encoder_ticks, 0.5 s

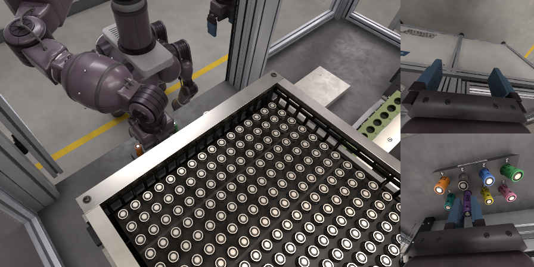R joints 81 62 -58 71 -97 86 -154, 773 -357 83, 0 1 -100, 0 100 1, 17. L joints 71 52 -50 128 74 -103 83, 517 120 109, 0 0 -100, 0 100 0, 94. Torso joints 158. Camera 1160 -542 744, -43 37 -82, 64 77 2
2971,2751,1383,2854,939,3021,294,17,2854,2642,1481,3499,2888,872,2994,94,158

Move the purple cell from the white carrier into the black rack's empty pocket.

2954,2738,1377,2839,930,2997,288,0,2854,2641,1480,3497,2887,872,2993,94,158
